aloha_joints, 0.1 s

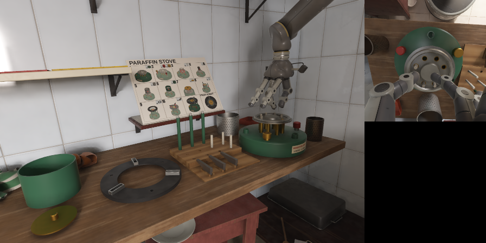R joints 19 41 26 82 -39 72 -120, 692 -19 190, 0 1 -100, -35 94 1, 23, tips 0 -25 176, 30 124 157, 0 22 178, -30 121 160. Torso joints 805. Base. Camera -77 487 355, 96 -12 -25, -14 -99 -6
[0.328, 0.715, 0.450, 1.425, -0.672, 1.263, -2.102, 0.15, 0.000, -0.025, 0.176, 0.030, 0.124, 0.157, 0.000, 0.022, 0.178, -0.030, 0.121, 0.160, 0.805, 0.000, 0.000, 0.000]

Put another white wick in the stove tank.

[0.277, 0.685, 0.458, 1.470, -0.666, 1.236, -2.021, 0.16, 0.000, -0.025, 0.176, 0.030, 0.124, 0.157, 0.000, 0.022, 0.178, -0.030, 0.125, 0.156, 0.805, 0.000, 0.000, 0.000]
